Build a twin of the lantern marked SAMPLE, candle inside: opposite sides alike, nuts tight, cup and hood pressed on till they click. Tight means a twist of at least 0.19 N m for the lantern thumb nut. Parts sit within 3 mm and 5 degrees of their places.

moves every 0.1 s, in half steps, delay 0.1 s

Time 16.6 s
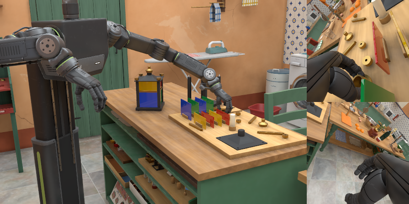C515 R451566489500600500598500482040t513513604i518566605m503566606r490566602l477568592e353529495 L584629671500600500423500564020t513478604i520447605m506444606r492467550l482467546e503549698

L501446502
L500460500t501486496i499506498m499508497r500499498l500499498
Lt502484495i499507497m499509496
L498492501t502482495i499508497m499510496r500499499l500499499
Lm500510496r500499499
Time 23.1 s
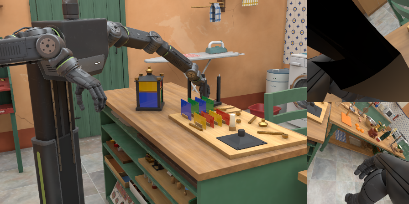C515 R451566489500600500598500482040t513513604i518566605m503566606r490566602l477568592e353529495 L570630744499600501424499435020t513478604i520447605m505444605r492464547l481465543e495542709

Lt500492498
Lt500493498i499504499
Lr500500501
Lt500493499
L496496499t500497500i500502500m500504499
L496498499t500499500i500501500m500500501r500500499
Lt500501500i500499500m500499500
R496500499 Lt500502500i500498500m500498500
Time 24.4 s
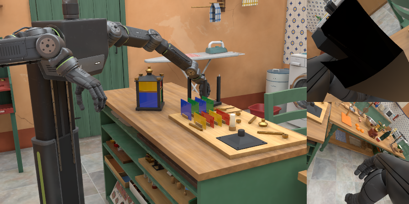C515 R451566489500600500598500482040t513513604i518566605m503566606r490566602l477568592e353529495 L570625744499600501424499434037t513486604i519436605m506436605r492465548l482466545e493539711

Lt500501500i500498500r500501503
Lr500499503l500500503
Lr500500503
hold
Lr500500502l500500501
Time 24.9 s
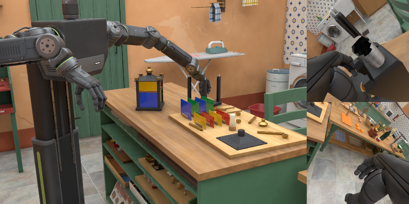C515 R451566489500600500598500482040t513513604i518566605m503566606r490566602l477568592e353529495 L570622744499600501424499435040t513487604i519434605m506434605r492466554l482467549e492536713

hold
Lt513493501i501491500m500497501r500500502
Lt534478495i502475497m500481502r499501513l501502504
Lt543459482i503456485m499461497r497480540l498494524
Lt531447468i502460480m498448485r493437540l490464537
Lt501445462m498462484r494418516l482435520
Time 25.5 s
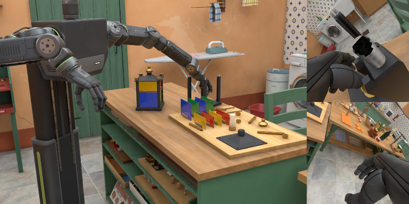C515 R451566489500600500598500482040t513513604i518566605m503566606r490566602l477568592e353529495 L570622744499600501424499435043t559450589i522393594m505395603r489446596l480461576e492536713

Lt488462472i500490491r496432486l484440500
Lt491484487i500494494m500493494r500475488l493470490
Lt496499500i497505505m500501500r501495495l498493495
Lt498512509i492531520m499536515r501520512l500503502
Lt491523512i492560524m500575503r503556510l506531509
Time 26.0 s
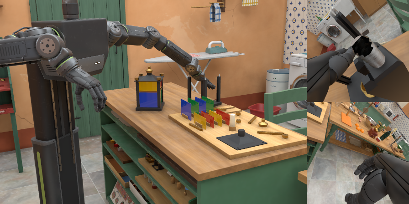C515 R451566489500600500598500482040t513513604i518566605m503566606r490566602l477568592e353529495 L570622744499600501424499435022t550416564i521385588m504378593r486385588l464404578e492536713

Lt481533507i496565513m501578472r505577482l515559493
Lt474536497i499544502m502548459r505560460l515555472
Lt480526494m501516470r503526462l517527464
Lt488515496i500504499l506505480
Lt495505498i500502499m500501496r500501494l501501493
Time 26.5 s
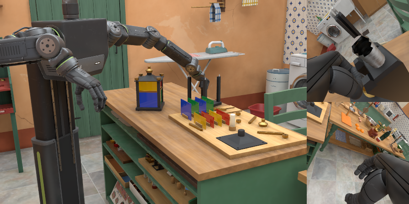C515 R451566489500600500598500482040t513513604i518566605m503566606r490566602l477568592e353529495 L570622744499600501424499435000t522461571i514457606m505463565r492467560l482467553e492536713

L498500501t498501499r500500496l500500497
L498516501t499501499
L496534501t499501499r500499498
L494546500
L489544497t499500498
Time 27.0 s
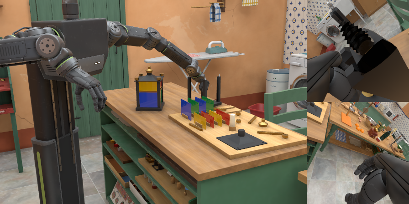C515 R451566489500600500598500482040t513513604i518566605m503566606r490566602l477568592e353529495 L570626744499600500424499435000t519464569i515461604m505463563r492466555l481467550e494539711

L483532493i500499501
L475516489t499499499
L470506484
L465500484
L462502481
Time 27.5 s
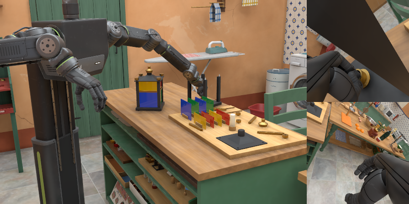C515 R451566489500600500598500482040t513513604i518566605m503566606r490566602l477568592e353529495 L567630742499600501424500435000t518463568i514452607m505463563r492466555l481467550e492539712

L457502478i501509497
L444504470i501515496
L431504461i502521495
L418504453i503529494
L412504448i503534493
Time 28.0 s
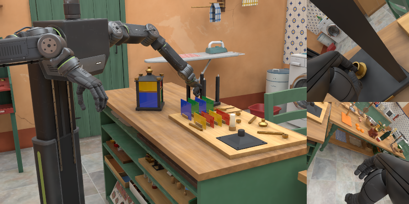C515 R452566489500600500598500482040t513513604i518566605m503566606r490566602l477568592e353529495 L560630738500600501424501434002t518463568i513434608m505463563r492466555l481467550e489533715

L411504445i503537492
L413504446i504538491
L420504446i506533490
L427502450i504529489e479480513
L446500463i504525490
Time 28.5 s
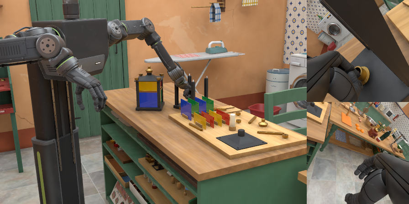C515 R451566489500600500598500482040t513513604i518566605m503566606r490566602l477568592e353529495 L545630729500600501425501434000t518463568i513453606m505463563r492466555l481467550e484525719

L465500476i505523490
hold
hold
Li506526489
hold
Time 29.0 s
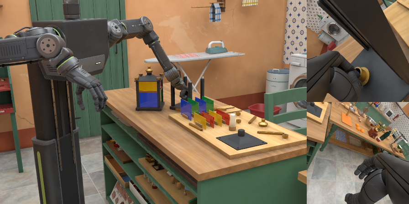C515 R451566489500600500598500482040t513513604i518566605m503566606r490566602l477568592e353529495 L541630727499600501425500434000t518463568i513453606m505463563r492466555l481467550e482523720

hold
L496488495i506527487
L504472501
L507438502i506525487
L504402501
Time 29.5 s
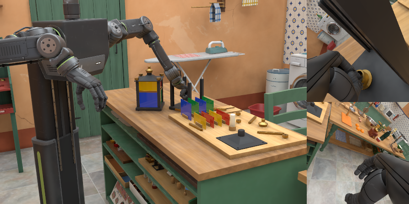C515 R451566489500600500598500482040t513513604i518566605m503566606r490566602l477568592e353529495 L542628727499600501425500434000t518463568i515462604m505463563r492466555l481467550e482523720

L501378496i505520488
L499370498i499495503
L500368500i498489506
L501368504i498489505
L499380503
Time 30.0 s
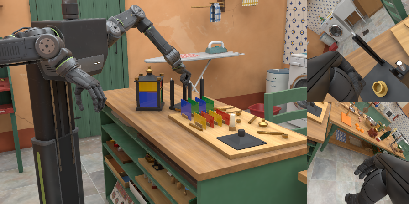C515 R451566489500600500598500482040t513513604i518566605m503566606r490566602l477568592e353529495 L542602727499600501425500434000t518464568i515463604m505463563r492466555l481467550e471506722

L497398499i500499500
L497430499i500499500
L497460499
hold
hold
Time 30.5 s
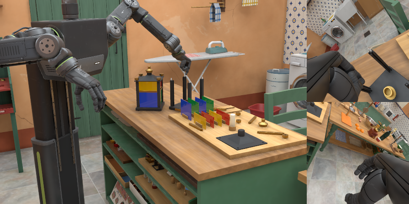C515 R451566489500600500598500482040t513513604i518566605m503566606r490566602l477568592e353529495 L542588727499600501424500434000t518463568i515460604m505463563r492466555l481467550e466498720

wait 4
L498500501
L499500503
hold
hold
hold
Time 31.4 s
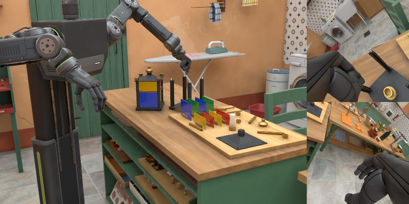C515 R451566489500600500598500482040t513513604i518566605m503566606r490566602l477568592e353529495 L542588727499600501424499435000t518463568i515460604m505463563r492466555l481467550e466497720

Li500501500
Lt499500504i499496501m500500501
Lt498504521i499481504m500498515
Lt496523535i500464503m499486532
Lt496543530i504462500m500459539
Lt497541515i506471497m501450526l501500500
Lt499527501i505483496m501468510
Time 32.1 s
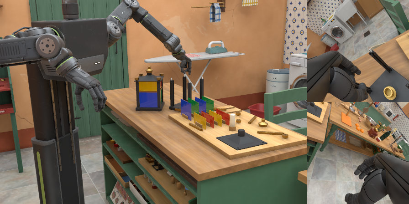C515 R451566489500600500598500482040t513513604i518566605m503566606r490566602l477568592e353529495 L542588727499600501424499435031t514483602i515428608m504449596r492466555l481467550e466498720

Lt499512498m501482500
hold
hold
hold
Lm500499500
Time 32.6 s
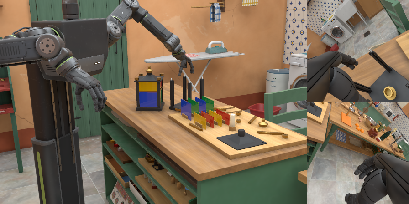C515 R451566489500600500598500482040t513513604i518566605m503566606r490566602l477568592e353529495 L542588727499600501424499435080t512511603i520411604m505411605r492466555l482467550e466498720

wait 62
L519496479500502500500t500495501i500503501m500501500
L543492457500504500500t500489501i500510501m500507500
L571498427500514500500t500485501i500515501m500512500
L589504404499524498500t500487500i500513500m500512500
L597512385499534498500t500488500i500511500m500512500
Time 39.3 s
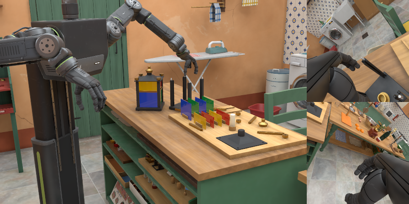C515 R450566489500600500598500482040t513513604i518566605m503566606r490566602l477568592e353529495 L549588720498600501422499438064t512498604i520423605m505419605r492466555l482467550e470500720

L598514374499538498500t500494500i500510500m500512500
L592518368499538498500t500493500i500505500m500511500
L582520364499538498500i500504500m500505500
L575522360499538498500t500498500i500501500m500500499
L567524357499540498500t501494499i500504499m500502499r500500499l500500499
